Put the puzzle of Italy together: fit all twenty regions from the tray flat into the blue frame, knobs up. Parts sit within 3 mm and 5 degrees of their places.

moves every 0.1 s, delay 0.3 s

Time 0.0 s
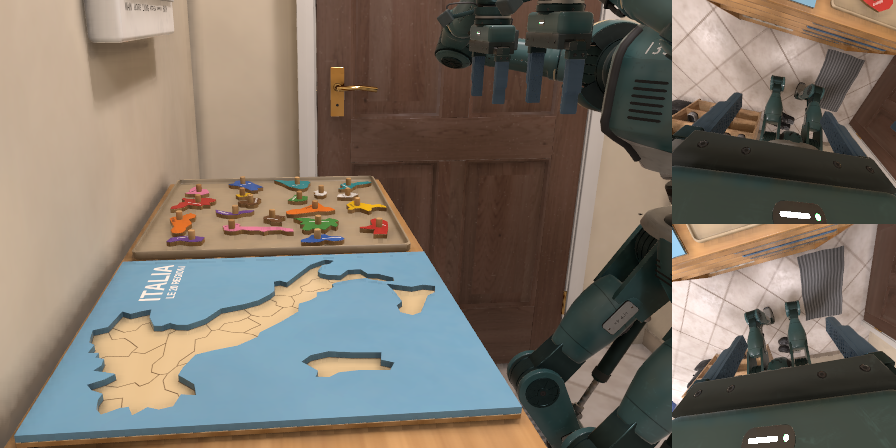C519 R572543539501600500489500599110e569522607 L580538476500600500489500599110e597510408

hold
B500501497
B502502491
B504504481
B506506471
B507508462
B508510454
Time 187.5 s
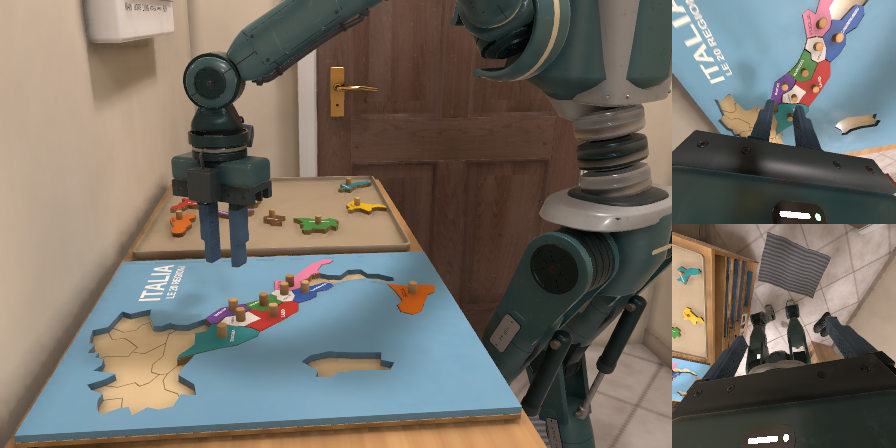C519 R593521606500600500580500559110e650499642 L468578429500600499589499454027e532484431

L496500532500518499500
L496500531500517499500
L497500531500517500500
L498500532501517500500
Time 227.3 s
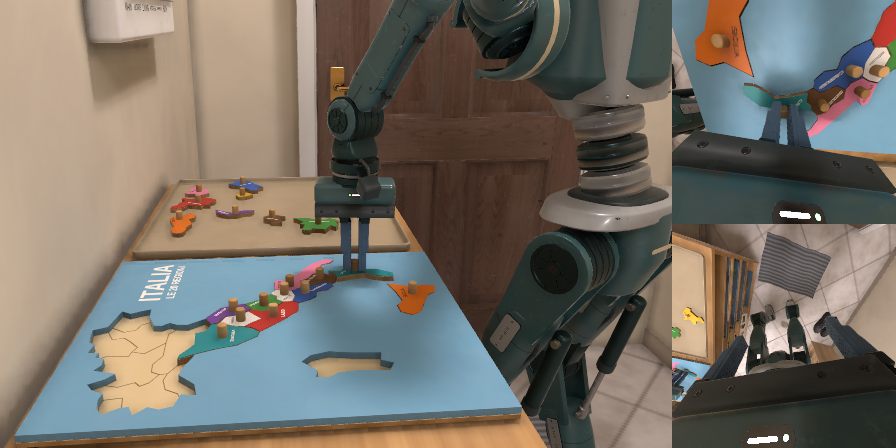C519 R593521606500600500580500559110e650499642 L509594457500600500400500504011e542478430

L500502499
L500502499
L500502500
hold
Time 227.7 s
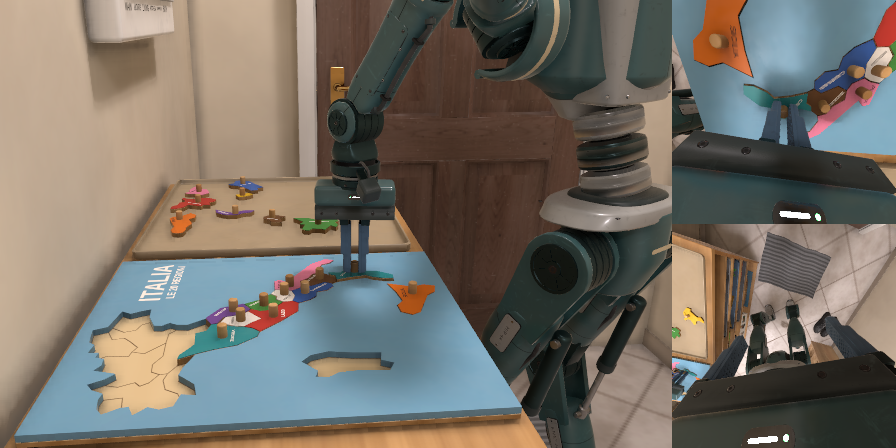C519 R593521606500600500580500559110e650499642 L509595457500600500400500504011e542478430

L500501500
L500501500
L500502500
L500500500
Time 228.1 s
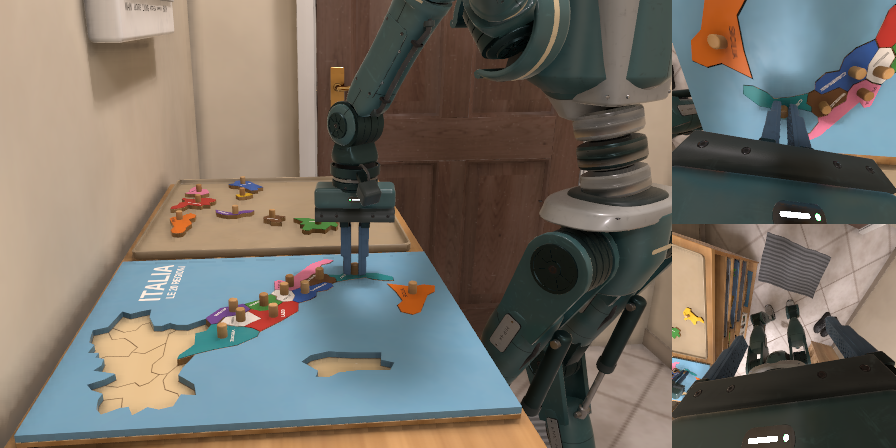C519 R593521606500600500580500559110e650499642 L509596457500600500400500504011e541479430

hold
hold
hold
hold
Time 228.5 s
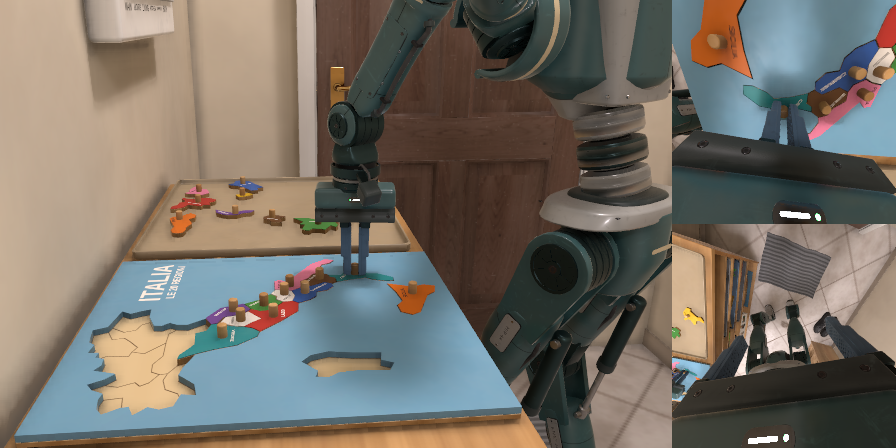C519 R593521606500600500580500559110e650499642 L509596457500600500400500504011e541479430

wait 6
L500500500500500500514
L500500500500500500508
hold
hold
hold
L500499500
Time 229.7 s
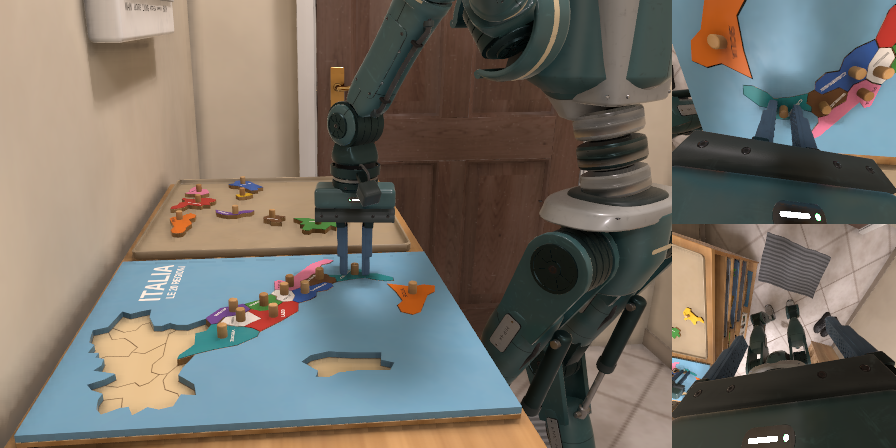C519 R593521606500600500580500559110e650499642 L509596457500600500400500504019e541479430

L500497500
L500493500
L501489500500500500504
L501487500
L501487500500501500505
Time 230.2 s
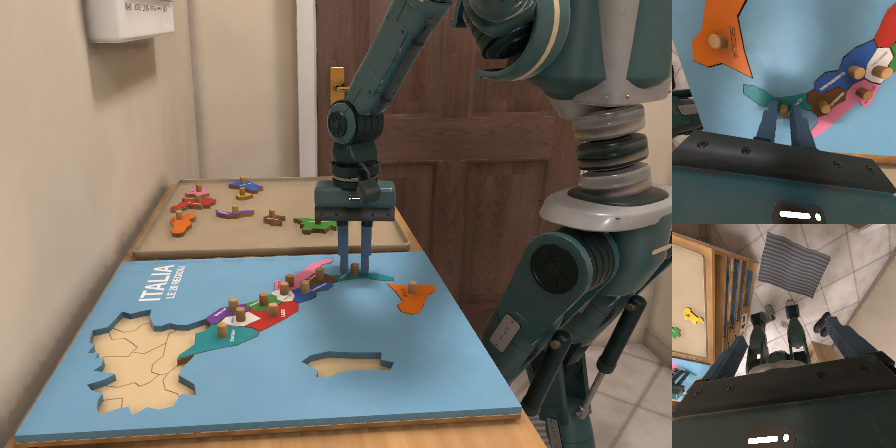C519 R593521606500600500580500559110e650499642 L509594457500600500400500504019e542478430

L499489500
L499492500
L500495500
hold
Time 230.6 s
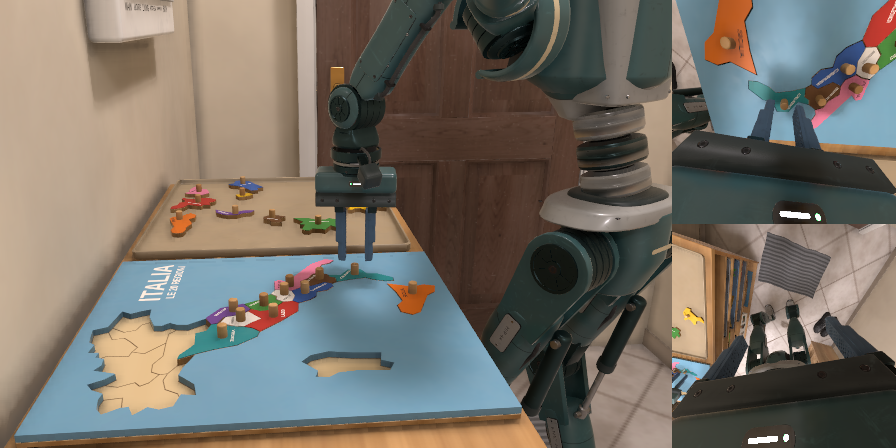C519 R593521606500600500580500559110e650499642 L509589457500600500400500505027e546474430

hold
L499500500
hold
hold
hold
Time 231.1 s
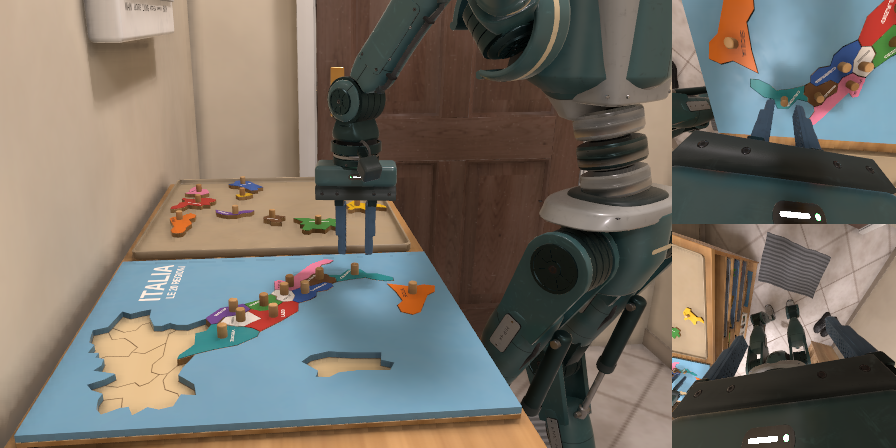C519 R593521606500600500580500559110e650499642 L509588457500600500400500505027e547473431

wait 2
L500492500
L497483502
L488479509499502500500
L479481518497505500500e490500503
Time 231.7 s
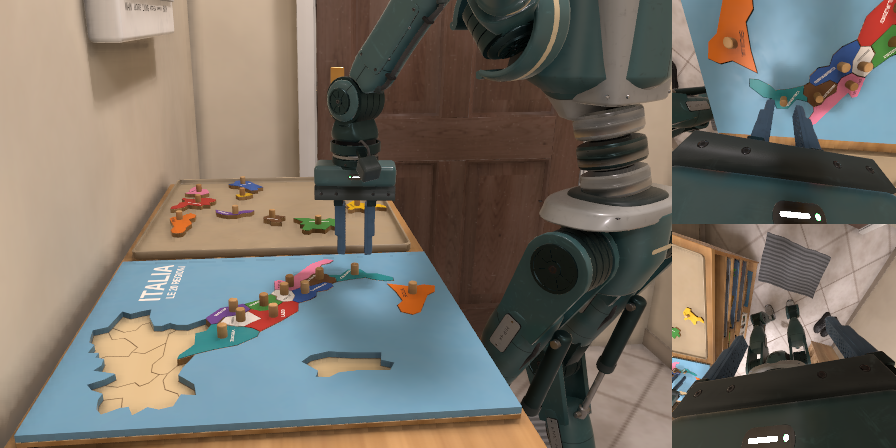C519 R593521606500600500580500559110e650499642 L509587457500600500400500505027e547473431

L472487524496511500500
L468494526495515501500
L467498526494516502500
L466499527494516502500
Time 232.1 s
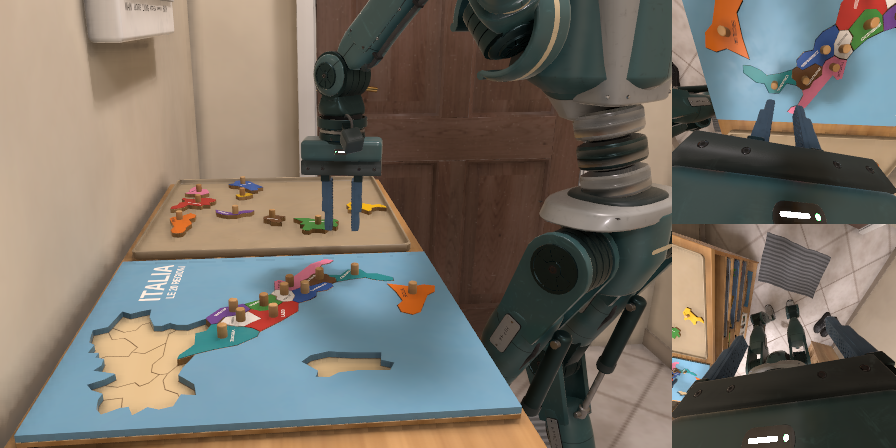C519 R593521606500600500580500559110e650499642 L501579464500600496401500513027e544472432

L466500528494517502500
L466501528494517503500
L466501528494517504500e467524511
L464501528494517504500e469527512
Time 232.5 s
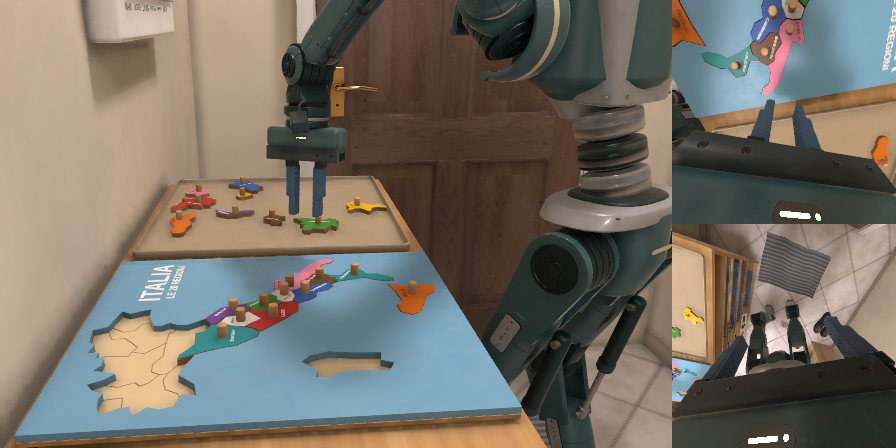C519 R593520606500600500580500559110e650499642 L487578475496599488407501536027e528478436

L464502528495517504500
L465502528495517504500
L465501529495517505500
L465503529495516505500
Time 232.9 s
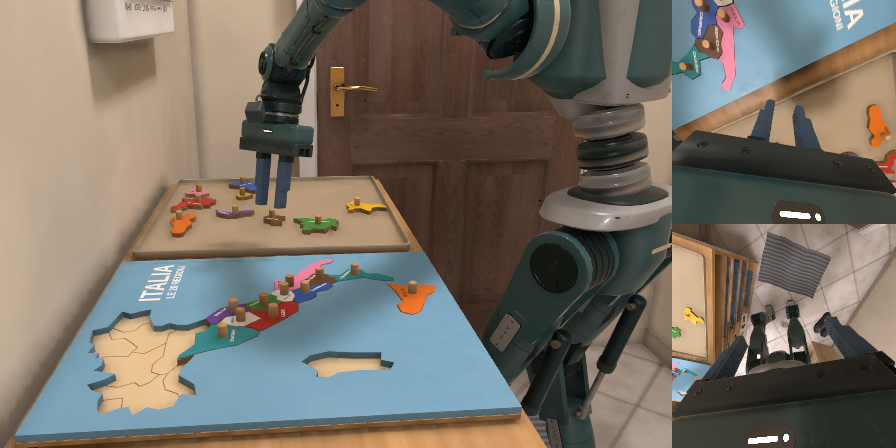C519 R593521606500600500580500559110e650499642 L472579486487597482419500558027e514488442

L464504529496517505500
L463503528496517505500
L464503528497514505500
L464503529498510504500
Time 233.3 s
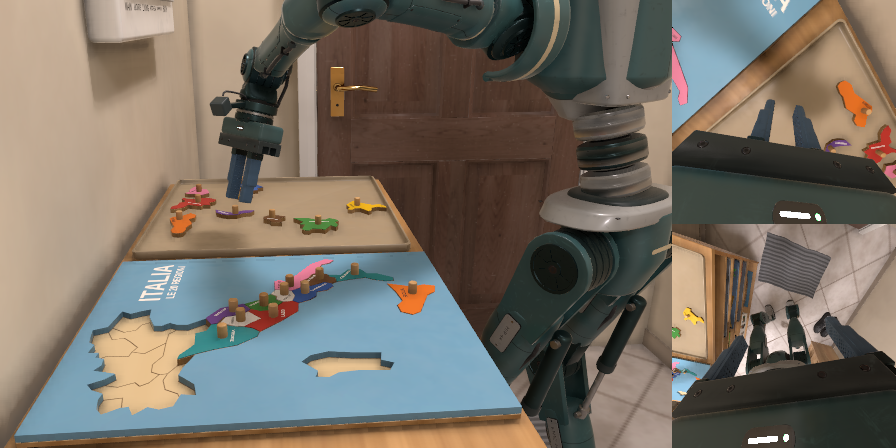C519 R593520606500600500580500559110e650499642 L457580499476595480435500576027e504500449

L464504530499505503500
L465505531
L468506530
L472506527
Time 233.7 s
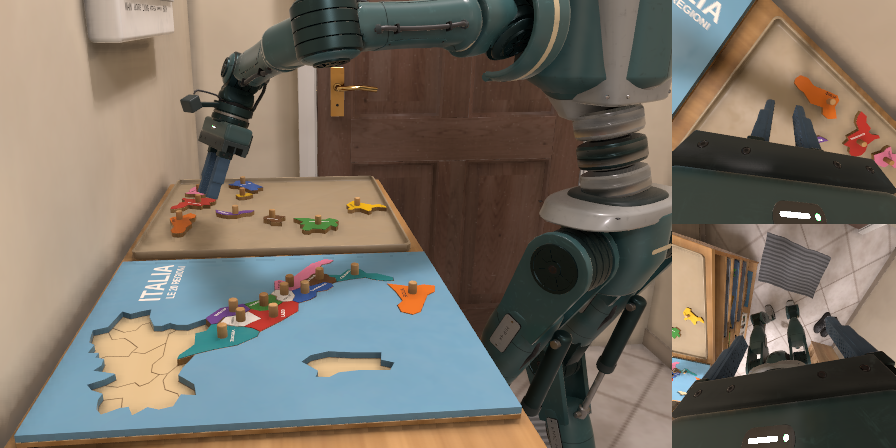C519 R593520606500600500580500559110e650499642 L441581511469593480448500585027e497514459

L478507521
L485507515
L492507507
L497507502
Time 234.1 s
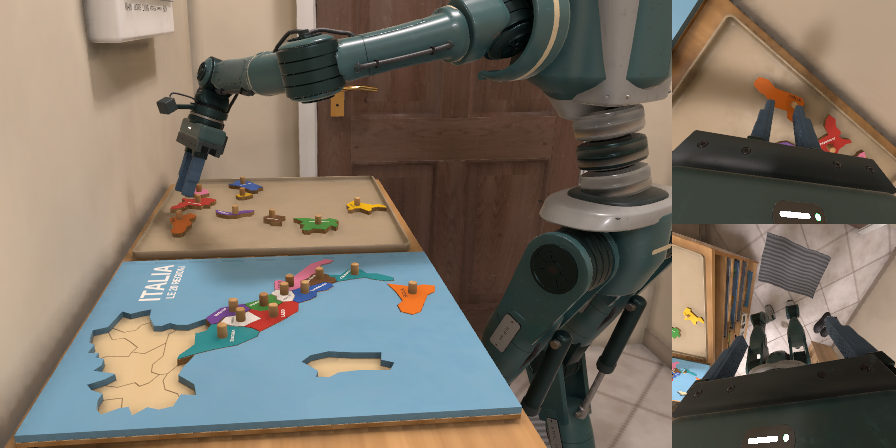C519 R593521606500600500580500559110e650499642 L430584522468593480448500585027e493525474

L499506500
L499504500
hold
hold
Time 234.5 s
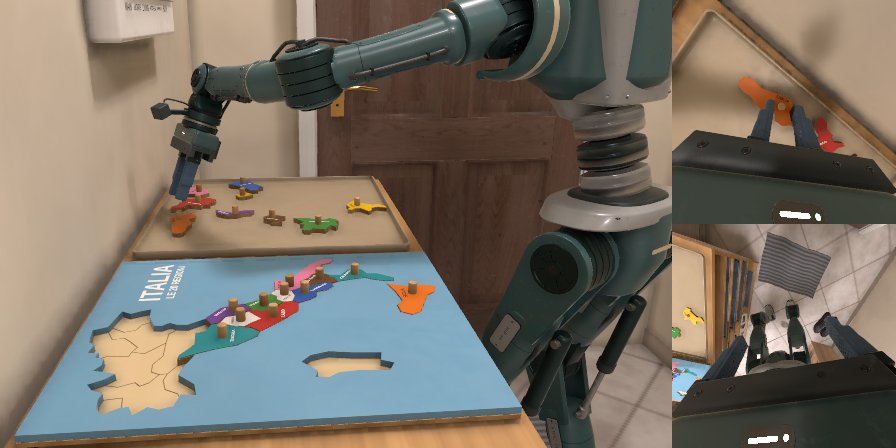C519 R593520606500600500580500559110e650499642 L428587524468593480448500585027e492527477

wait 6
L500501499
hold
L499503499
L499504499
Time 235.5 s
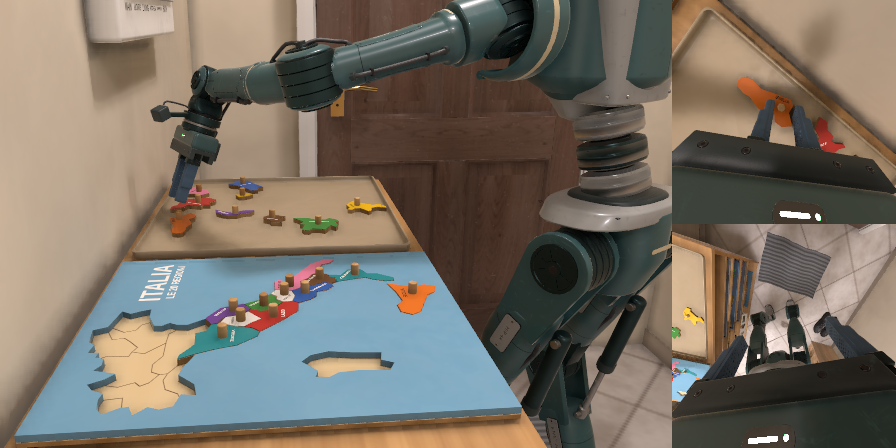C519 R593521606500600500580500559110e650499642 L427587524468593480448500585027e492527477

L499505500
L499504500
L499505500
L500506499
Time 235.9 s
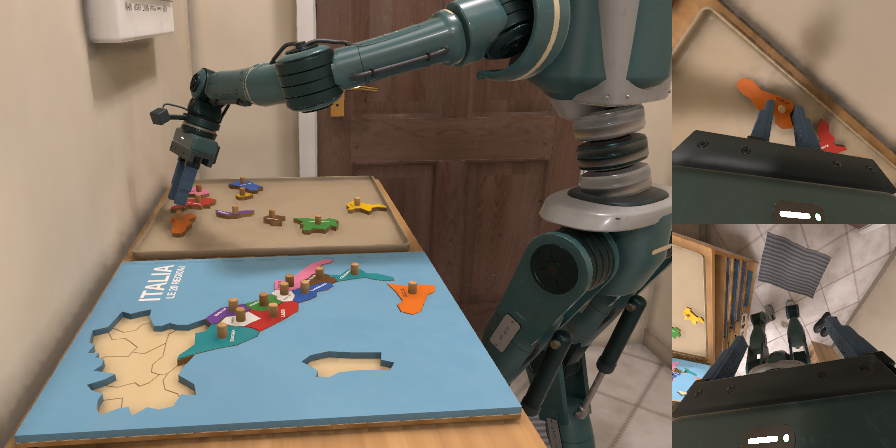C519 R593521606500600500580500559110e650499642 L427589523468593480448500585027e493528477

L500506499500500499500
L500506499
L500506500
L500506500
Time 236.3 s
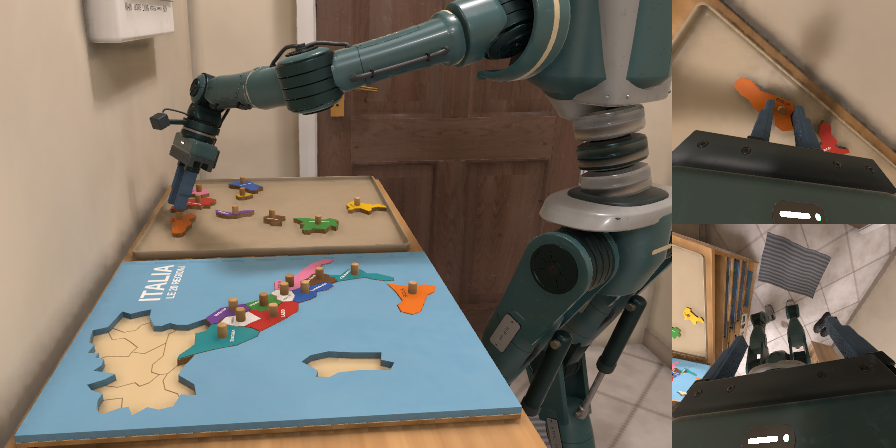C519 R593521606500600500580500559110e650499642 L427591523468593480448500585027e493529478

L500505500
L500505499
L500504499
L500503500
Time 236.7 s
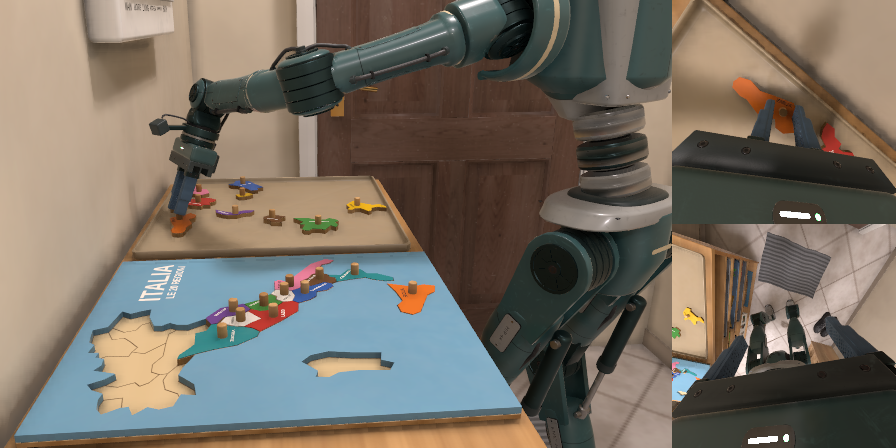C519 R593521606500600500580500559110e650499642 L427593523469593480448500585027e493529478

hold
L500501500
hold
hold
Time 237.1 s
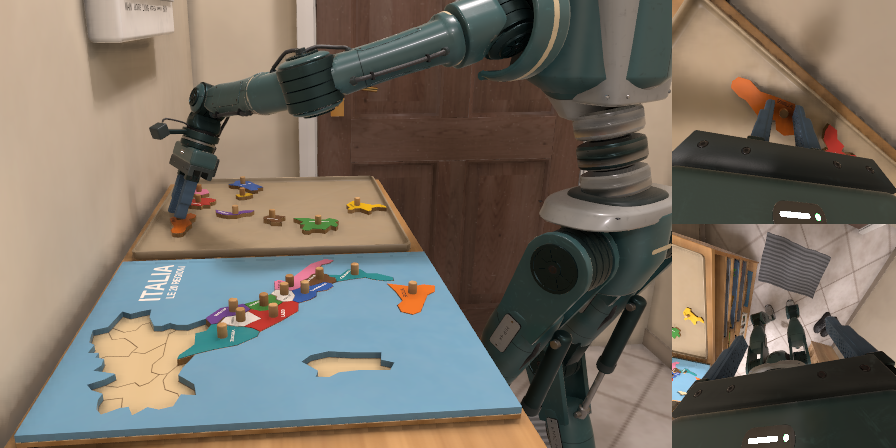C519 R593521606500600500580500559110e650499642 L427595523469593480448500585027e493530478

hold
L500500500500500500473
hold
hold
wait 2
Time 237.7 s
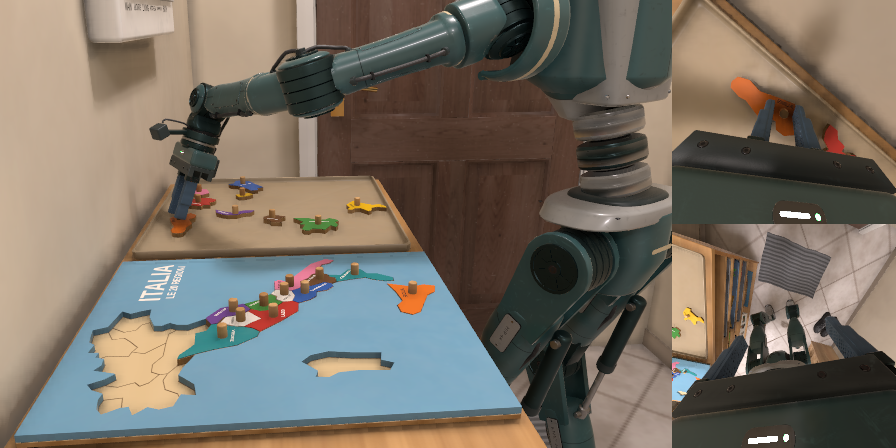C519 R593521606500600500580500559110e650499642 L427595523469593480448500585020e493530478

hold
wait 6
L500492500
L500482498
L502473491
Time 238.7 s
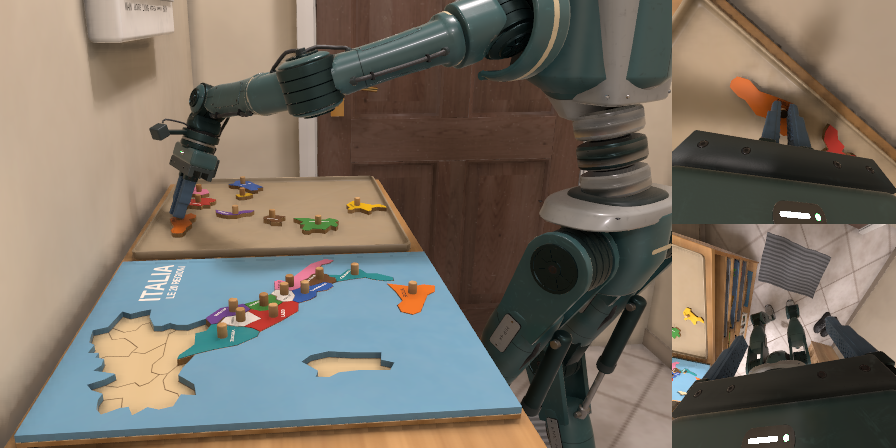C519 R593521606500600500580500559110e650499642 L427595523469593480448500585011e493530478

L504470482
L507473470500501500500
L509479461500502500500
L510486457500503500500
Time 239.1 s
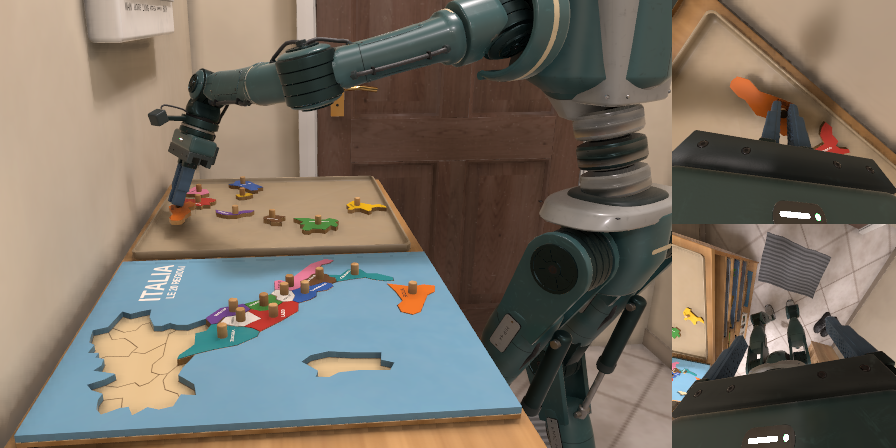C519 R593521606500600500580500559110e650499642 L428585519468593481448500585011e493525473

L511490455500503500500
L511493455500504499500
L510494454500504499500
L510495453500504499500e521464476
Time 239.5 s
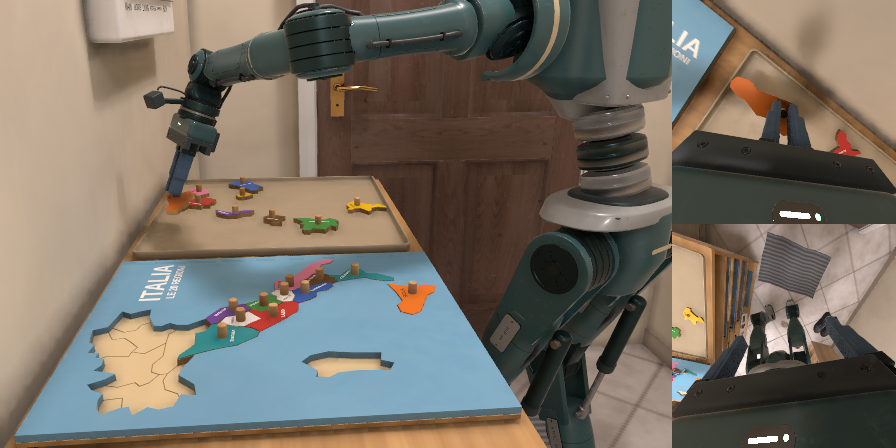C519 R593521606500600500580500559110e650499642 L432578502467593482451500587011e499511457

L511496453500504500500e522468479
L511497454500504500500
L512498454500504500500
L512500455500503500500
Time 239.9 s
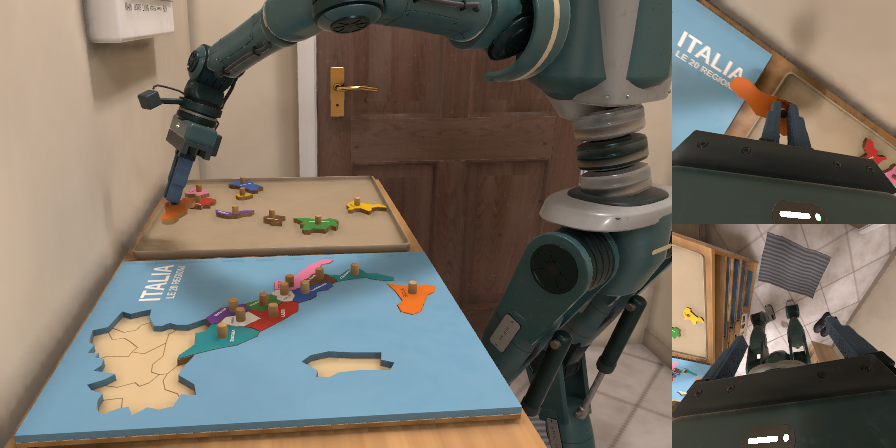C519 R593521606500600500580500559110e650499642 L436576482466593484457500590011e508496446

L512501455500503499500
L511501455500504499500
L510500453500504500500
L510502453499504500500e519493489
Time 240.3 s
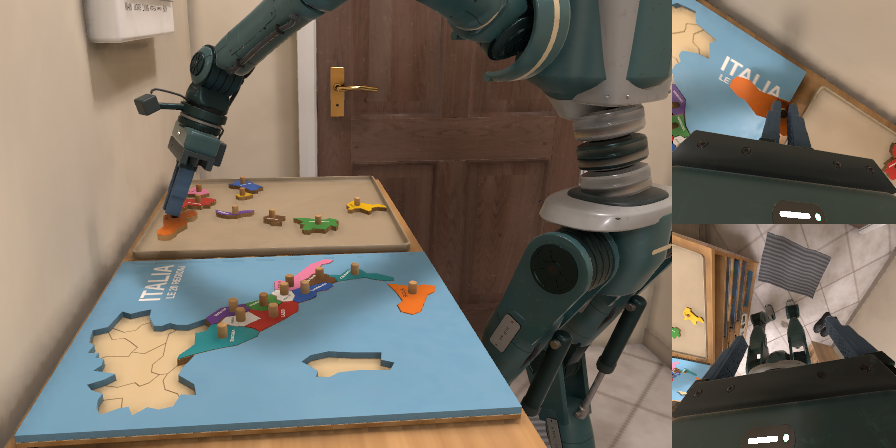C519 R593521606500600500580500559110e650499642 L442576463466593486461500592011e517485441

L511503453499504500500e518498488
L511504453500504500500
L511504453500504500500
L511504454500503500500
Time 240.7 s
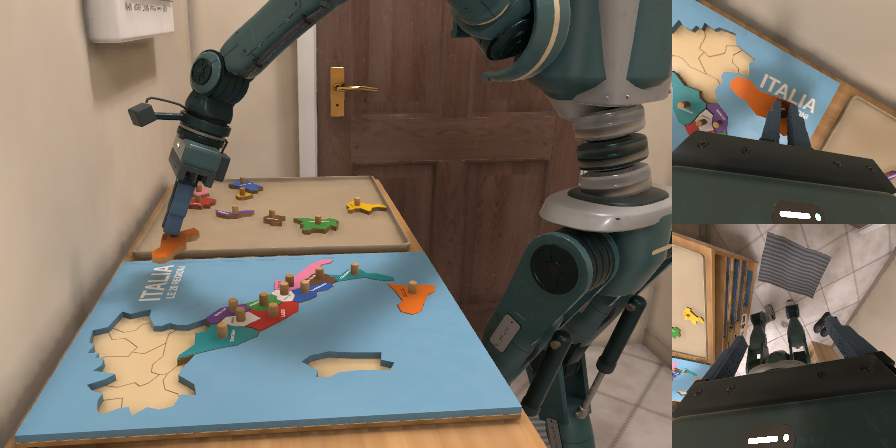C519 R593521606500600500580500559110e650499642 L446577443465593487467500594011e524482437

L512505455499503500500
L511510459
L509515466
L505518478
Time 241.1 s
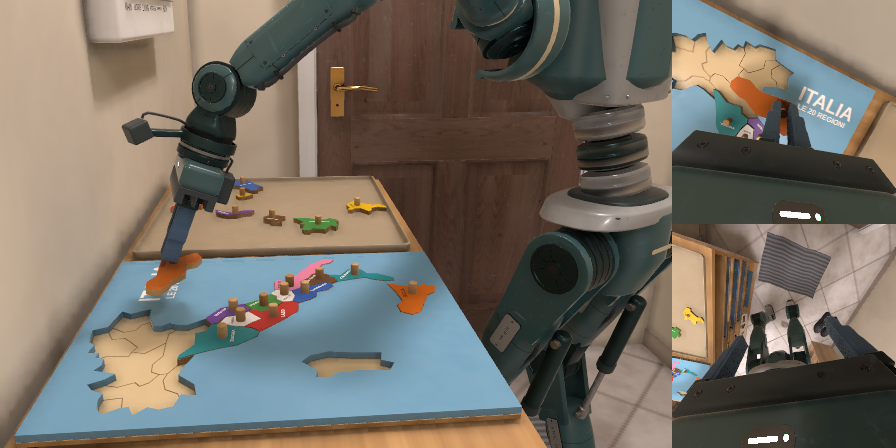C519 R593521606500600500580500559110e650499642 L451579424464593489472500596011e532484431

L503517489
L502513497
L501508499
L500505500
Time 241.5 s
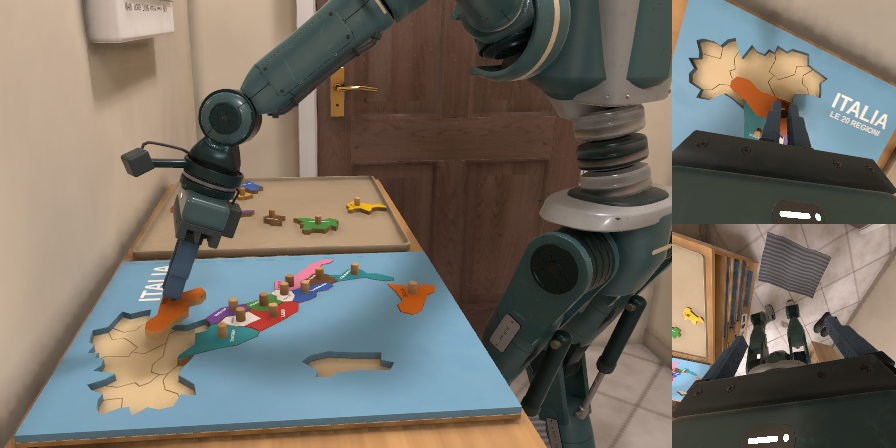C519 R593520606500600500580500559110e650499642 L454586414464593489473500596011e533490429

L500505500
L500504501
L500503501
hold
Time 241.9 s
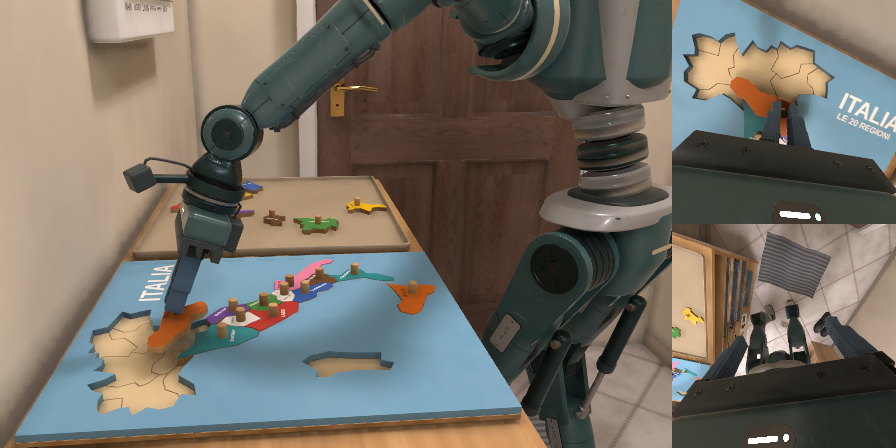C519 R593521606500600500580500559110e650499642 L454589413464593489472501596011e532491429

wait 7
L501501500
L501501499
L500502499
L500503499
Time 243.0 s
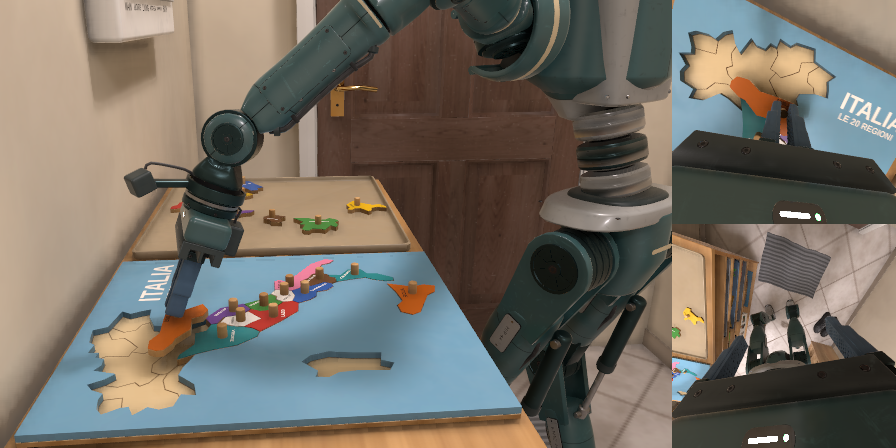C519 R593521606500600500580500559110e650499642 L454589414464593489472501596011e532491429

L500503500
L500503500
L500502500
L500502499
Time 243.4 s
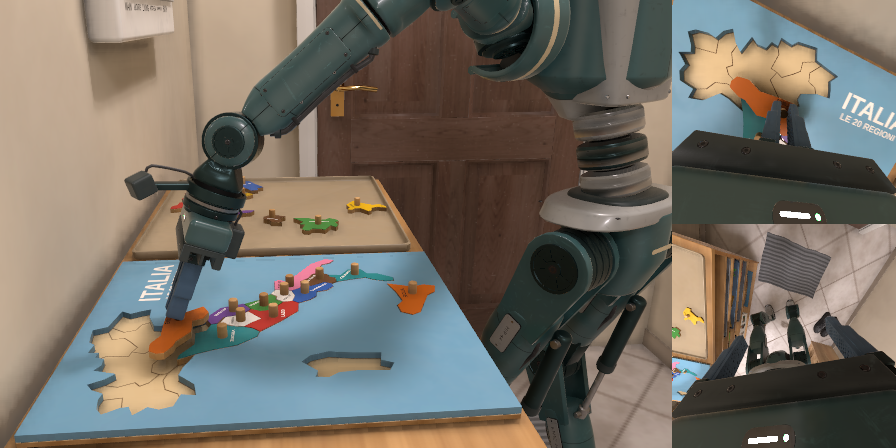C519 R593521606500600500580500559110e650499642 L454591413464593489472501596011e531492429

L500502499
hold
hold
hold
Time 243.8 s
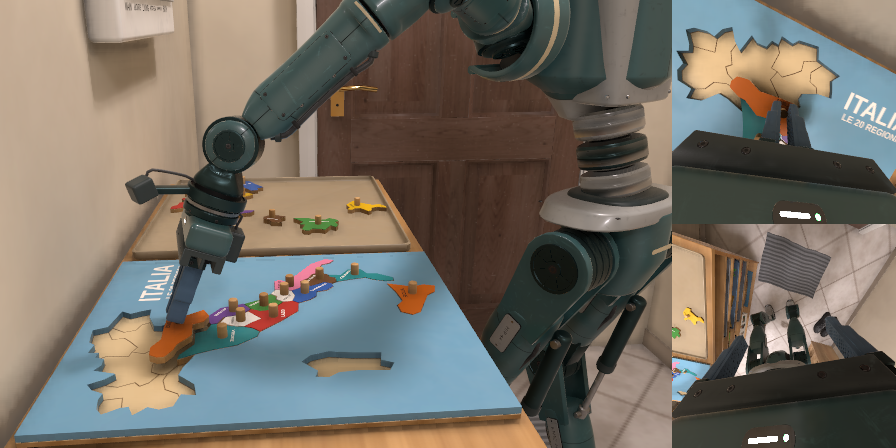C519 R593521606500600500580500559110e650499642 L454591413464593489472501596011e531492429

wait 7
L501501500
hold
hold
L500501500
L499501499
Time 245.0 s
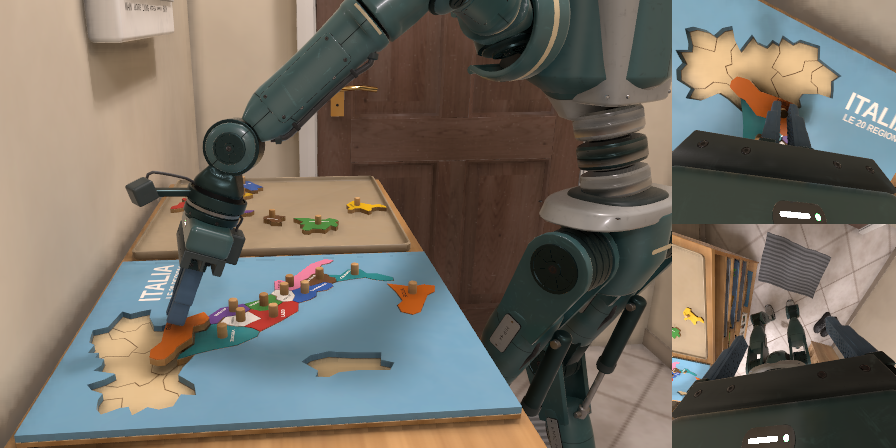C519 R593521606500600500580500559110e650499642 L455592413464593489472501596011e531493429

L499501500
L500501500
hold
L500501500
L500502500
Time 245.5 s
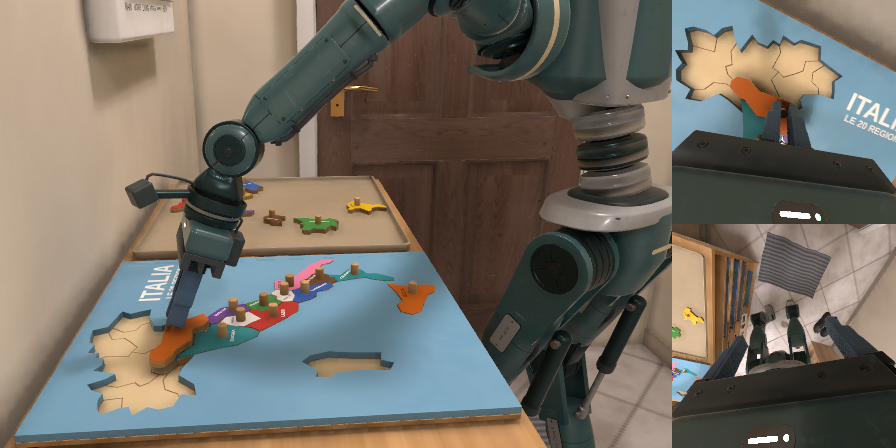C519 R593521606500600500580500559110e650499642 L454592413464593489472501596011e531493429

hold
L500501500
L500501500
hold
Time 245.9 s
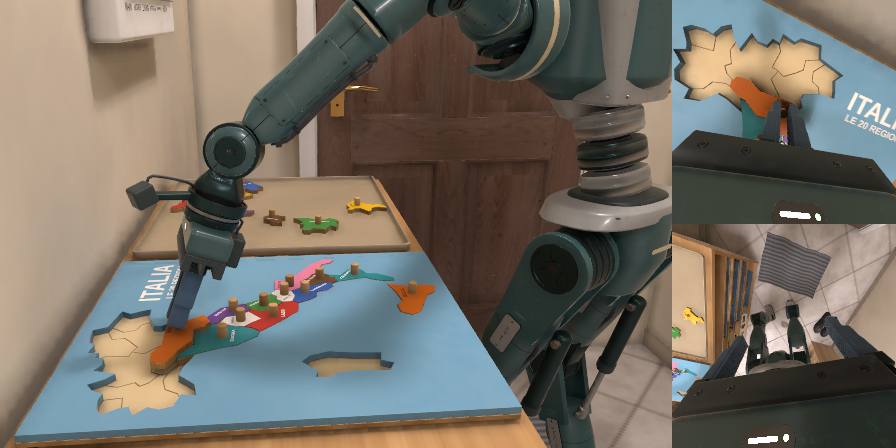C519 R593521606500600500580500559110e650499642 L454593413464593489472501596011e531493429

L500502500
hold
L500502500
hold
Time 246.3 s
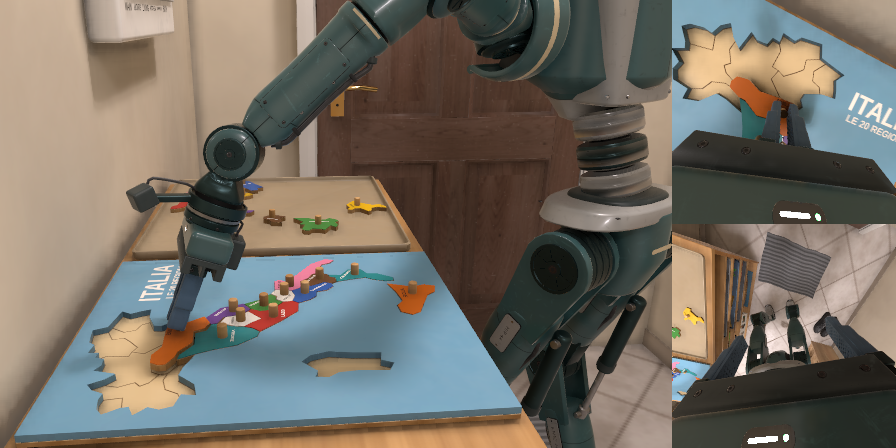C519 R593521606500600500580500559110e650499642 L454593413464593489472501596011e530494429

L501501500
hold
L501501500
L500502500
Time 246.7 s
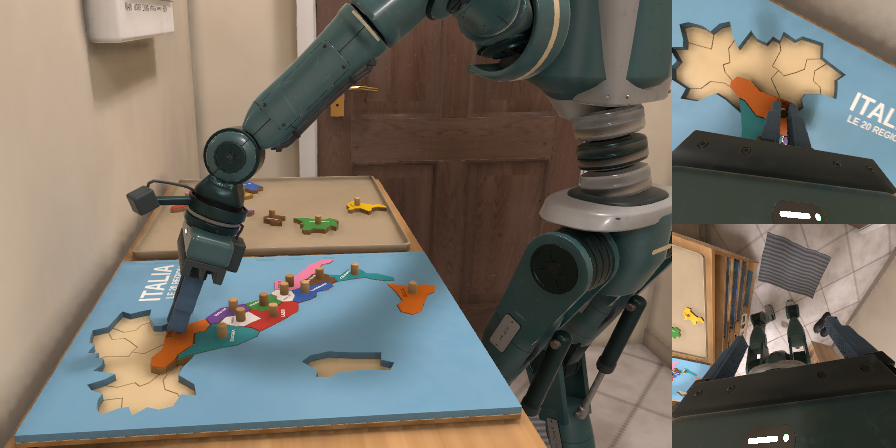C519 R593521606500600500580500559110e650499642 L454594413464593489473501596011e530494429

L500500500
hold
hold
hold
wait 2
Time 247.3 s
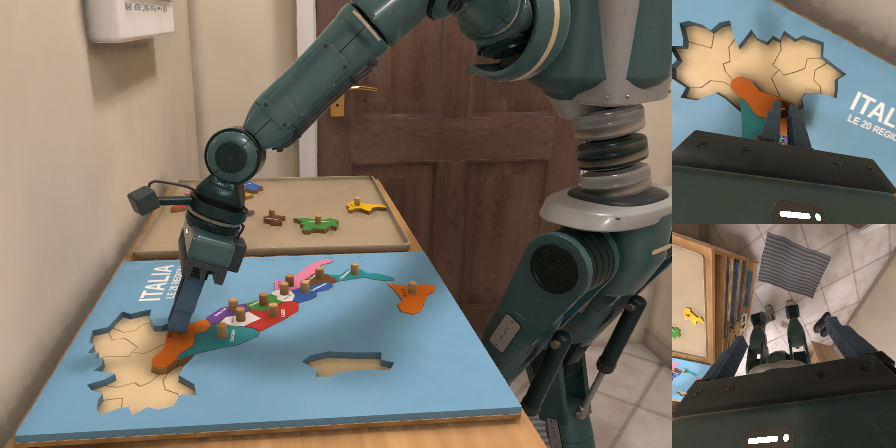C519 R593521606500600500580500559110e650499642 L455594413464593489472501596011e530494429

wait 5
L500500500501500500514
L500500500501500500508
hold
hold
hold
hold
